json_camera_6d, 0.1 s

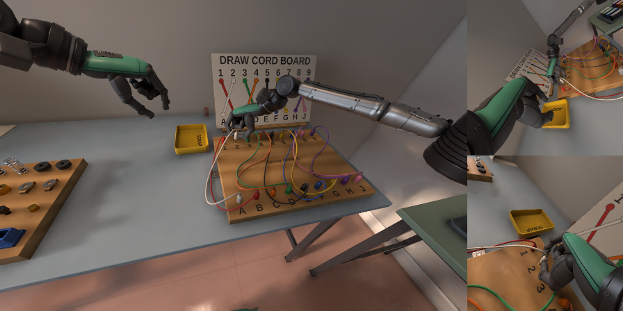R 8 -62 534, -24 82 52, -78 -48 40, 1, tips 16 34 107, 22 56 110, 6 45 63, -10 43 56, -22 42 51. L -179 -109 364, 19 58 79, -81 55 -21, 12, tips 15 -28 124, 15 -66 125, 6 -43 74, -10 -40 66, -21 -39 59. Base. Camera 1164, 6 -73 -69
{"right": {"position": [0.008, -0.062, 0.534], "rotation": [-0.578, 0.309, -0.755, -0.780, -0.481, 0.400], "gripper": 0.001, "thumb": [0.016, 0.034, 0.107], "index": [0.022, 0.056, 0.110], "middle": [0.006, 0.045, 0.063], "ring": [-0.010, 0.043, 0.056], "little": [-0.022, 0.042, 0.051]}, "left": {"position": [-0.179, -0.109, 0.364], "rotation": [0.559, 0.598, -0.574, -0.806, 0.554, -0.208], "gripper": 0.012, "thumb": [0.015, -0.028, 0.124], "index": [0.015, -0.066, 0.125], "middle": [0.006, -0.043, 0.074], "ring": [-0.010, -0.040, 0.066], "little": [-0.021, -0.039, 0.059]}, "base": [0.000, 0.000, 0.000]}

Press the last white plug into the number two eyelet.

{"right": {"position": [0.008, -0.059, 0.538], "rotation": [-0.578, 0.309, -0.755, -0.780, -0.481, 0.400], "gripper": 0.000, "thumb": [0.019, 0.046, 0.101], "index": [0.021, 0.043, 0.101], "middle": [0.006, 0.045, 0.063], "ring": [-0.010, 0.043, 0.056], "little": [-0.021, 0.041, 0.051]}, "left": {"position": [-0.179, -0.109, 0.364], "rotation": [0.559, 0.598, -0.574, -0.806, 0.554, -0.208], "gripper": 0.012, "thumb": [0.015, -0.028, 0.124], "index": [0.015, -0.065, 0.125], "middle": [0.006, -0.043, 0.073], "ring": [-0.010, -0.041, 0.066], "little": [-0.021, -0.039, 0.059]}, "base": [0.000, 0.000, 0.000]}
